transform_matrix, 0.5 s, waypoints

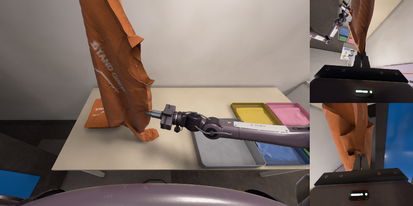R 441 29 402, 31 95 -10, -95 31 0, 3. L 493 135 907, 23 -63 -74, 94 34 1, 3. Base. Head 0 50. Camera 133 0 847, 64 0 -77, 0 -100 0
right matrix: -0.027 -0.952 0.305 0.441 -0.096 0.307 0.947 0.029 -0.995 -0.004 -0.100 0.402; gripper: 0.003
left matrix: -0.252 0.939 0.234 0.493 0.700 0.343 -0.627 0.135 -0.669 0.006 -0.744 0.907; gripper: 0.003
base: 0.000 0.000 0.000
head: 0.001 0.874

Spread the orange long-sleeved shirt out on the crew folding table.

right matrix: -0.022 -0.952 0.305 0.449 -0.191 0.304 0.934 -0.019 -0.981 -0.037 -0.188 0.437; gripper: 0.004
left matrix: -0.217 0.945 0.246 0.496 0.710 0.326 -0.625 0.163 -0.670 0.039 -0.741 0.896; gripper: 0.005
